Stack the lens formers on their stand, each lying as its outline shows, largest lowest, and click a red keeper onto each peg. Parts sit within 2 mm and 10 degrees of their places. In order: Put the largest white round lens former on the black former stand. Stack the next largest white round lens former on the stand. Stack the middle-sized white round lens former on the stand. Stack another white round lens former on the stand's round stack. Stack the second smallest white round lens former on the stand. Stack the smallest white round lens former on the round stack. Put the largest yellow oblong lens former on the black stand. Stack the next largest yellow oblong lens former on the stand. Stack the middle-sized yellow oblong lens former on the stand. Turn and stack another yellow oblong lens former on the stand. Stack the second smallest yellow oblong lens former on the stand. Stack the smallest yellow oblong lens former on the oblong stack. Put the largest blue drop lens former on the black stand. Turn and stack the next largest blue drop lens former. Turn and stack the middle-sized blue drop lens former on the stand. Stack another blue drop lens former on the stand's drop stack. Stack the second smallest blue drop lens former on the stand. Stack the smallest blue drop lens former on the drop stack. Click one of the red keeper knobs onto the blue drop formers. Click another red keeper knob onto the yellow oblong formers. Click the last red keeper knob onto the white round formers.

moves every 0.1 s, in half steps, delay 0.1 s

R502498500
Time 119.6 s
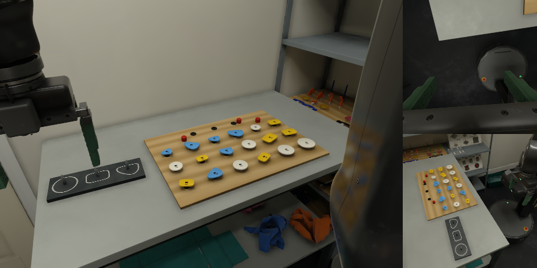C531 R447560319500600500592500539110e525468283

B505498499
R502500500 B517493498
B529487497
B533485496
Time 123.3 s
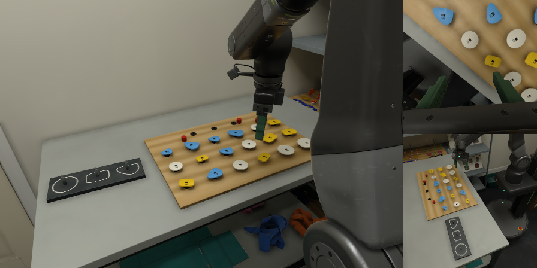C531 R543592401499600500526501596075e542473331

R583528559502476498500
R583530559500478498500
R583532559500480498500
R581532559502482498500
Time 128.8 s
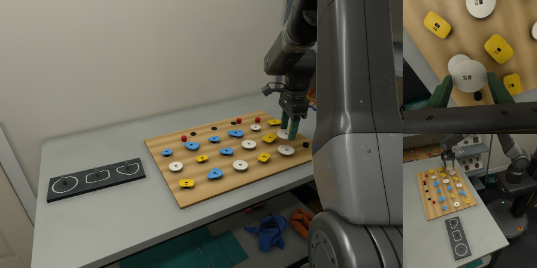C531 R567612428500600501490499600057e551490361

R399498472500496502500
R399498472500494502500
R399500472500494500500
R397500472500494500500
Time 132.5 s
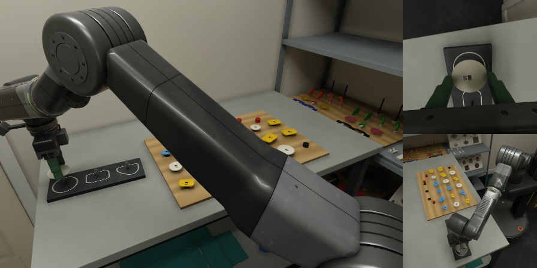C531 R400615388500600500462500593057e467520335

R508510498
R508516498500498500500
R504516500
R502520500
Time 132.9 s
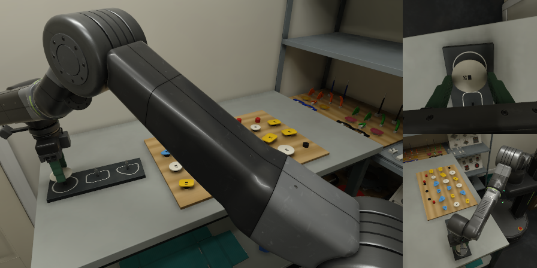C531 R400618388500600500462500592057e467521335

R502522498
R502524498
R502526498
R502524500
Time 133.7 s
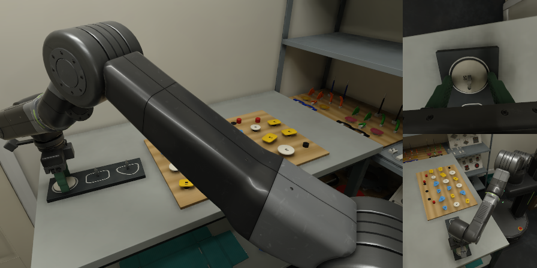C531 R400627388500600500462499592057e465525336

R502498500
hold
hold
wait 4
R506498498
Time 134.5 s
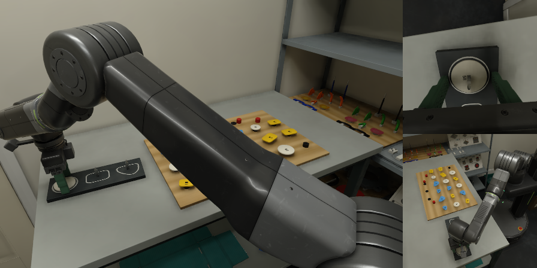C531 R400627388500600500462500592070e465525337

hold
R504496500
hold
R502498500
R502496498
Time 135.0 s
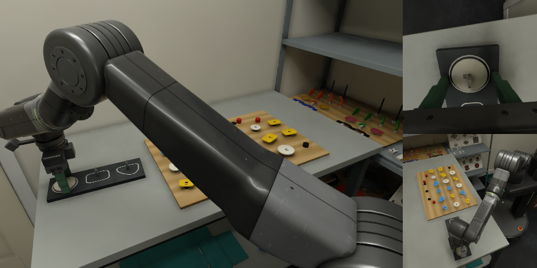C531 R401627388500600500462500592070e465525337

R502478498
R506456500
R526440505
R551438511500500500504
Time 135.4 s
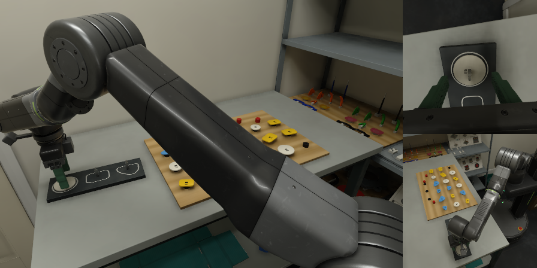C531 R403619388500600500461500592070e468519336

R579458516
R597484519500502500500
R605496522
R605498522
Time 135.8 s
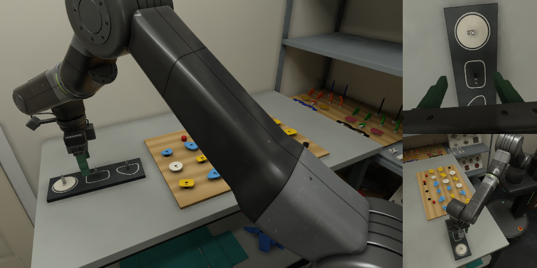C531 R423614393500600500462500593074e480506338

R605498522500502500497
R605500522
R605500522
R605498522500502498500
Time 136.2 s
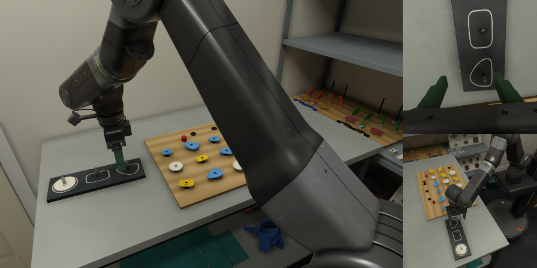C531 R443614397499600500463500593074e488499340

R605498522
R605500522500502500500
R605500522500502500500
R605498522
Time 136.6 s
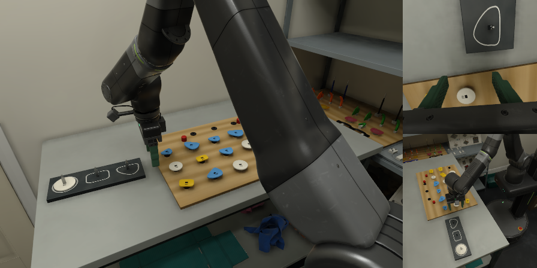C531 R466614402499600500464500593071e500493343

R603498522500502498500
R603498522
R605500522500502500500
R605500522502504500500
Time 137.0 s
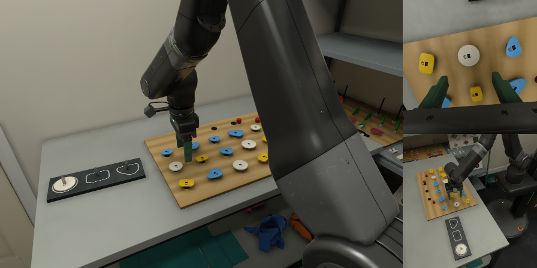C531 R492614407499600500466500594071e514488347

R605500522
R603500522500502498500
R603500522
R603498522
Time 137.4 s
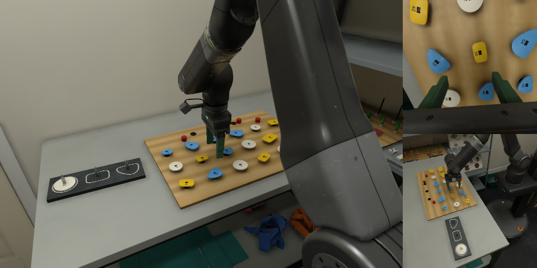C531 R515614412500600500467500595071e525487351

R603498522500502500500
R603500522
R603500522500502498500
R603500522
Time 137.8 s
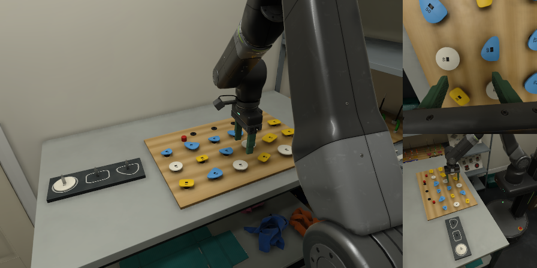C531 R538615417499600500469500595071e536487355

R603502522
R601504520502502500500
R595508519
R585510519
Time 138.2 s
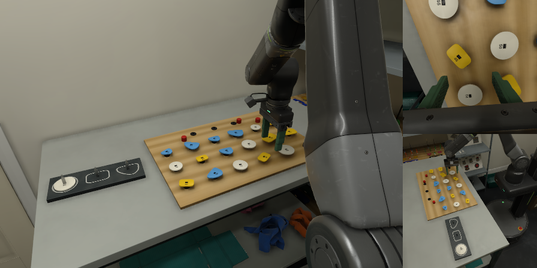C531 R557615421499600500470500595071e545488359

R563510512500500498500
R542508506
R520504503
hold
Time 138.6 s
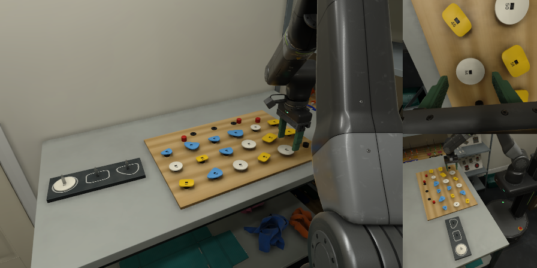C531 R570618424500600500470500595071e553492363

hold
hold
hold
hold
R496498496
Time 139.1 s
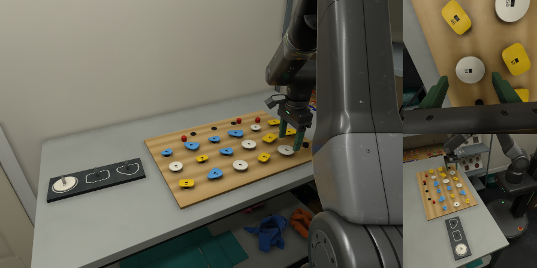C531 R570618424500600500470500595071e553492363

hold
hold
R498500498
hold
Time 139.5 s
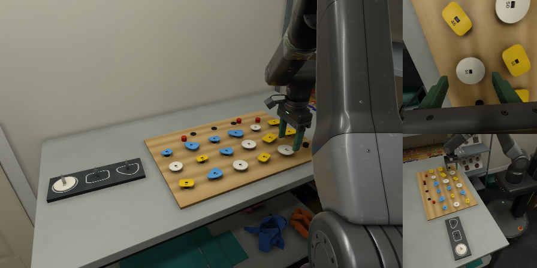C531 R570618424500600500470500595071e552491363

R498500498
R498510500
R496522500500502500500
R496526500
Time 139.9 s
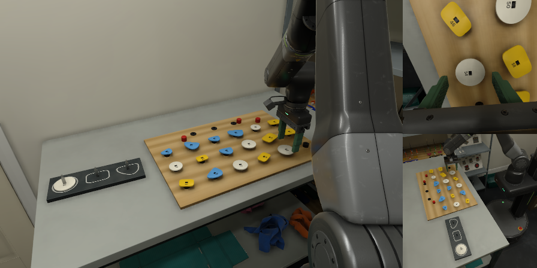C531 R570620424500600500470500595071e552492364

R498520498
R498512496
R498508498
R500504498
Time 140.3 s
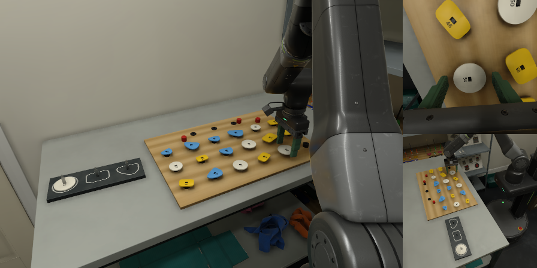C531 R569624424500600500470500596071e552495366

R500500498
hold
R498498498500500500479
hold
R500498498
hold
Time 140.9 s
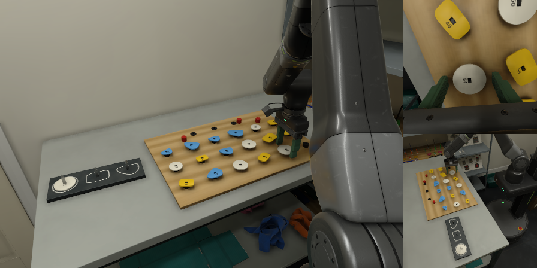C531 R569625424500600500470500596065e552495367

hold
hold
R498496498
R498488498500500500496
R498476498
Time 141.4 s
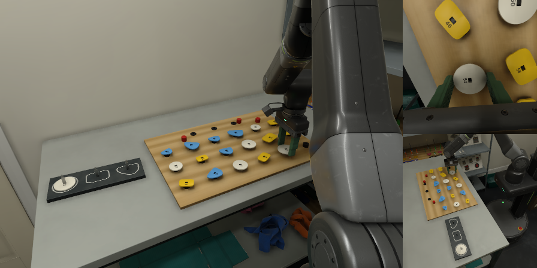C531 R569624424500600500470500596053e552494366

R496462498
R490454495
R480464493
R474482493
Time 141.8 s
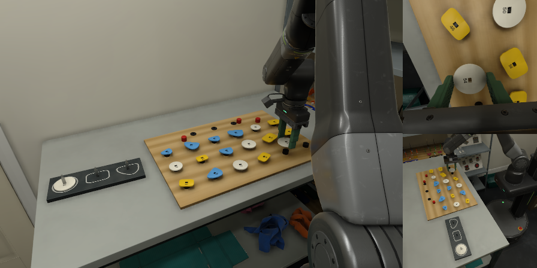C531 R567616423500600500471500596053e551490361

R482494495
hold
hold
hold
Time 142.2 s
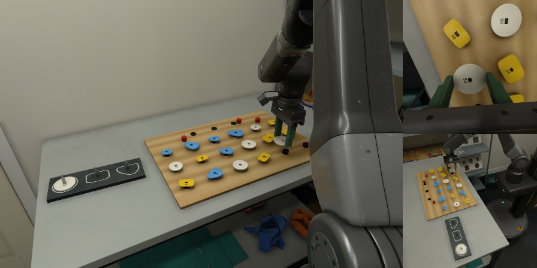C531 R565615423500600500470500596053e550490361

R480494493
R457490488
R431488482
R413492479500498500500
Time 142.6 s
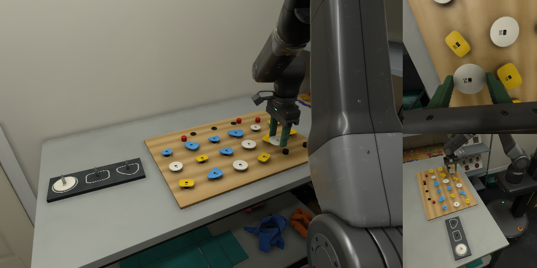C531 R556614421500600500471500596053e545488358

R403496477
R399498474
R397498474
R397498474500498500500
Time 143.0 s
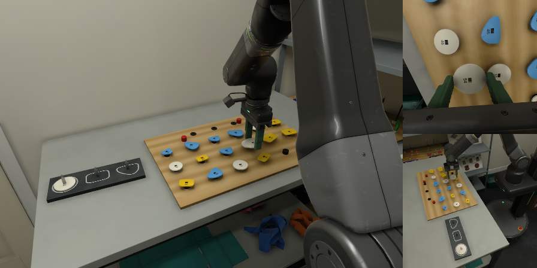C531 R534613416500600500470500595053e534486354

R397498474
R399498476500498502500
R399498476
R399498474500498502500
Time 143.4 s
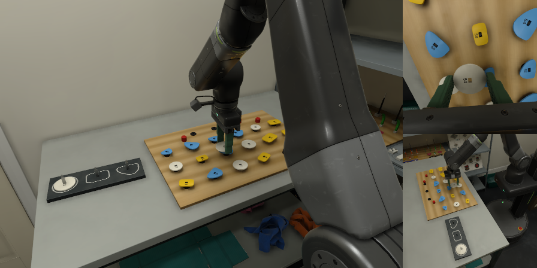C531 R511613412500600500468500595053e523486350

R397498474
R399498476500498500500
R399500476500498500500
R399500474500498502500
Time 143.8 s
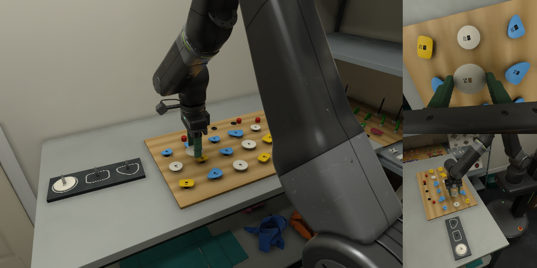C531 R488613407501600500467500594053e512488346

R399498474500498502500
R399498474
R399500476500498502500
R399498476
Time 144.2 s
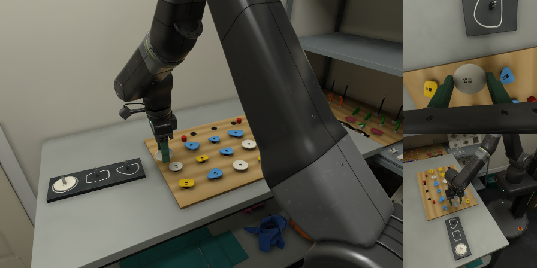C531 R468613402500600500466500594053e503491344

R401498476500498500500
R401498474
R399500476500498502500
R399498476
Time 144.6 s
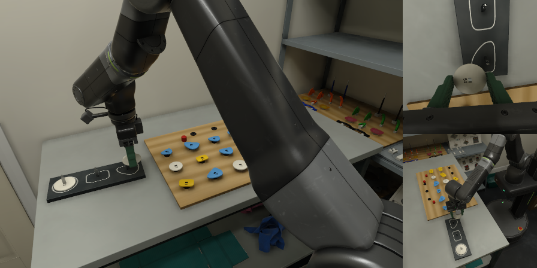C531 R445613397501600500465500594053e492497341

R401498476
R401498474
R401498476500498502500
R401500476
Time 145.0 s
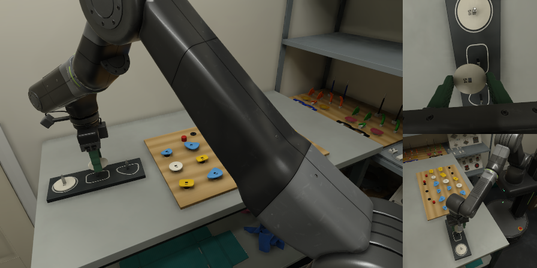C531 R419613392500600500464500593053e478507337

R407504477
R419508479
R443512487
R465516490
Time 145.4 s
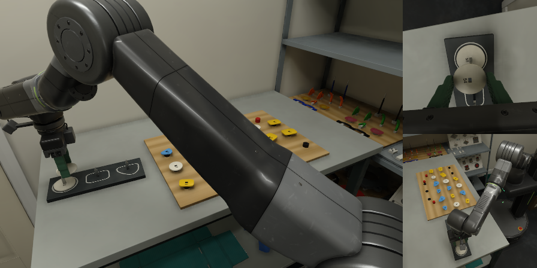C531 R403615388500600500463500593053e470516335

R486510495
hold
hold
hold
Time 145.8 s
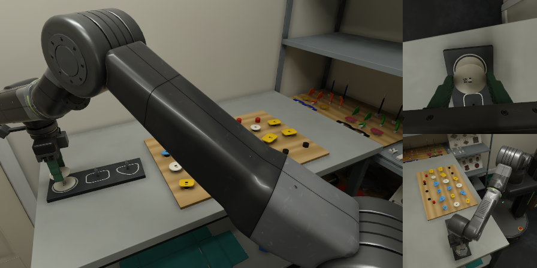C531 R399617387500600500463500593053e467521335

hold
hold
R504498500
hold
R504496500
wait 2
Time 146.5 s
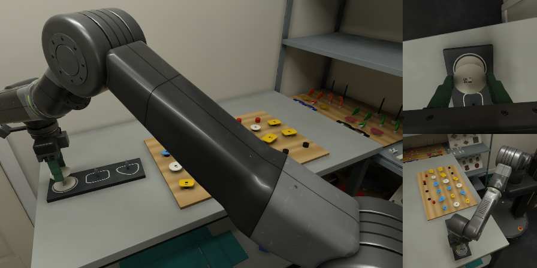C531 R400617387500600500463500593053e467520335

R502506498500498498500
R502514498
R502516498
R502516500
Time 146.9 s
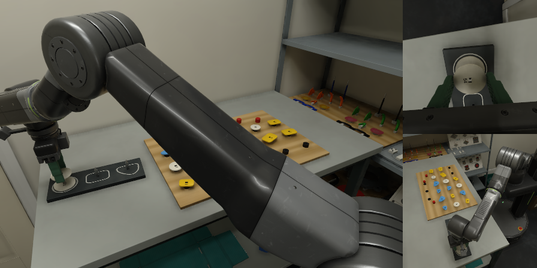C531 R400619387501600500463500593053e466522335

R502518500
R502518500
R502518498
R502518498
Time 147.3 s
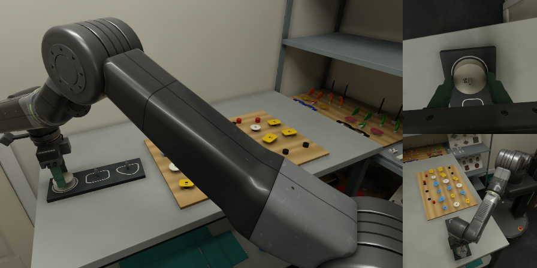C531 R400623387501600500463500593053e465524336

R502514498
R502506500502500502515
R502500500502500502513
R502500498500500500500
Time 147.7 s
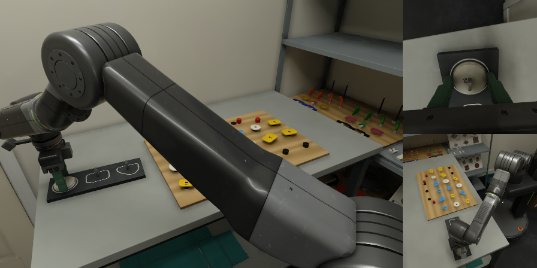C531 R400626387500600501463499593054e465525336

hold
hold
hold
R504476500
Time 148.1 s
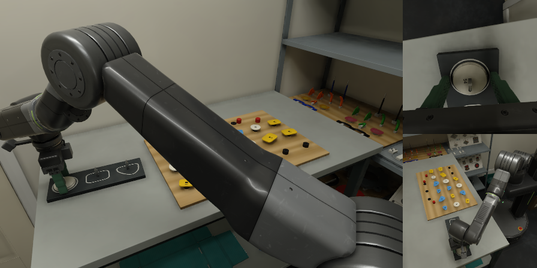C531 R400626387500600500463500593066e465525336

R508454500
R526440507
R551442517500500500504
R577462526500502500500
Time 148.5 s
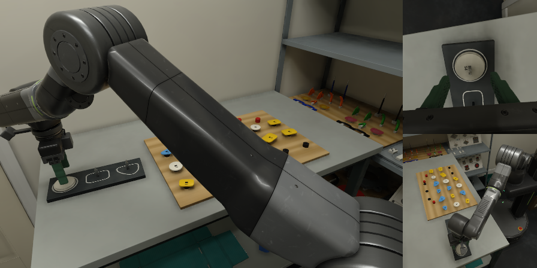C531 R405615389500600501463499593066e470516336

R595486529
R600496532500502500500
R600498532500502500497
R600498532500504500500
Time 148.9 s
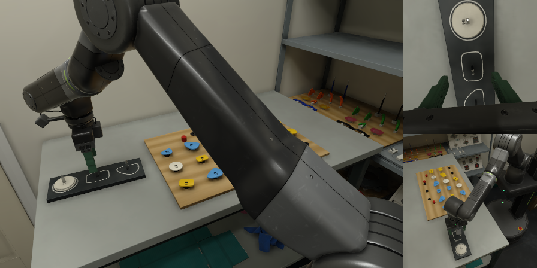C531 R426614396500600500464499593070e481506339

R600500532
R600500534500502498507
R600498534500504498500
R600498532
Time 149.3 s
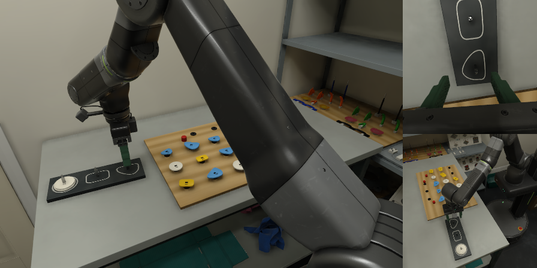C531 R448614403500600500467500594067e492499344

R600498532500502500500
R600500532500504500500
R600500532
R600500534500504500500
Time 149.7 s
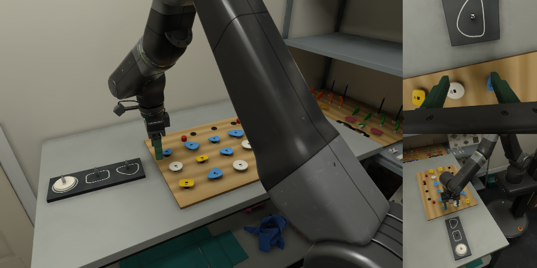C531 R470614410500600500469500595067e503495348

R600500534
R600500532500504498500
R600498532
R598498532502502500500
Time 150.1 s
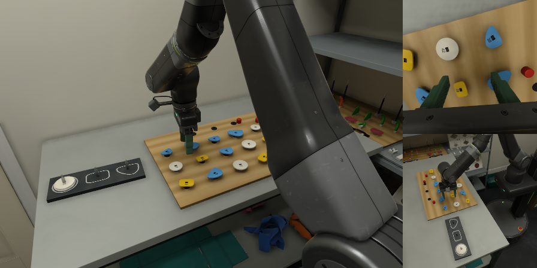C531 R493614418500600500471500596067e513492353

R598500532502504500500
R600500532
R600500532500502498500
R598502532
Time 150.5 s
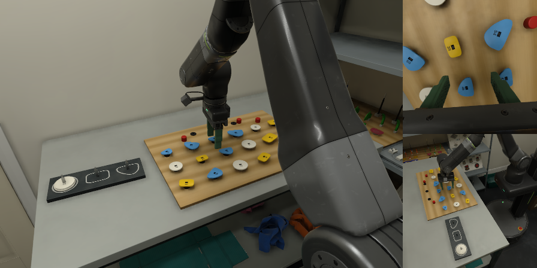C531 R512615424500600500473500596067e522492357

R596504531500502500500
R591508529
R583512527
R561512519500502498500
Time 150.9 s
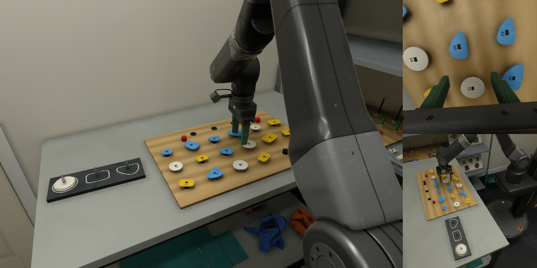C531 R535617431499600500474500597067e534494364

R539508512
R520504505
hold
hold
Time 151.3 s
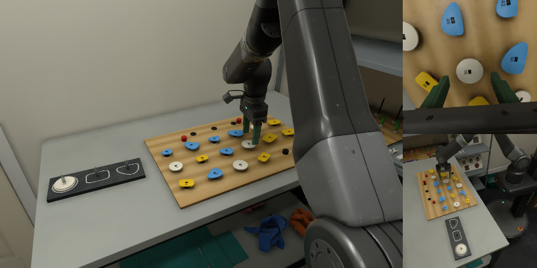C531 R540618433500600500475500597067e537496366

hold
hold
hold
R496498496
hold
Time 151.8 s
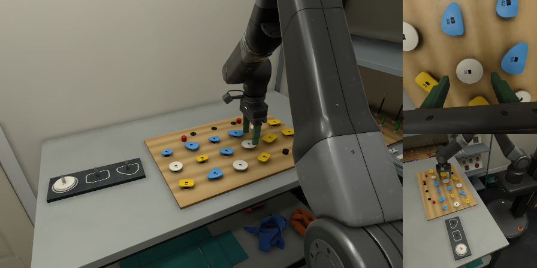C531 R540618433500600500475500597067e537496366

hold
hold
R500512498
R498524498
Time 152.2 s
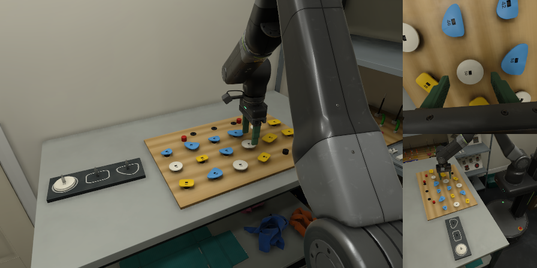C531 R540619433500600500475500597067e536496366

R498524498
R498518498
R498512498
R498508498
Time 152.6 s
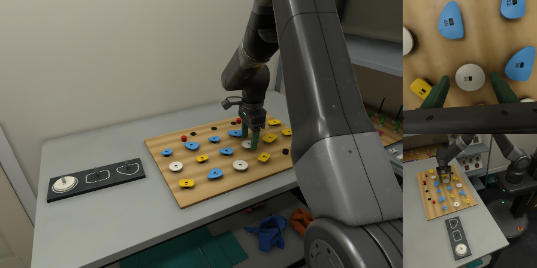C531 R539624433500600500475500597067e536498369

hold
hold
R500498498500500500478
hold
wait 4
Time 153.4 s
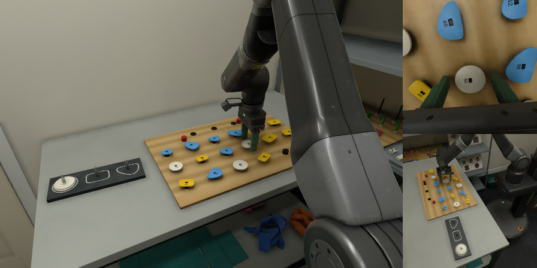C531 R539624433500600500475500597061e536499369

hold
hold
hold
R500488498
R500476498
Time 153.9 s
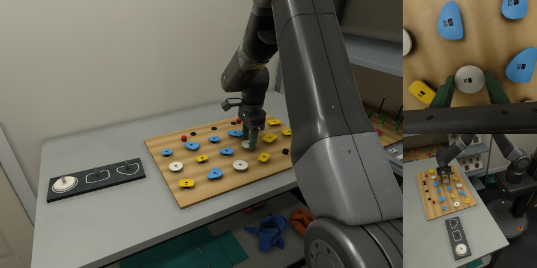C531 R539624433500600500475500597049e536498369

R496462498
R490454495
R482464491
R476482491
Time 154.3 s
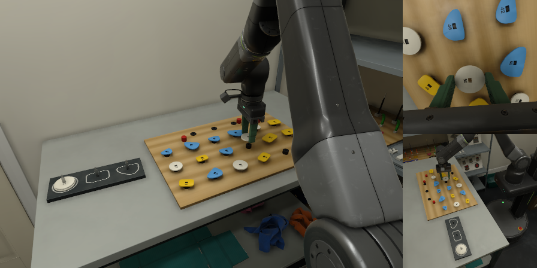C531 R537615432500600500475500597049e535494364

R484494493
hold
R500498498
hold
R496498498
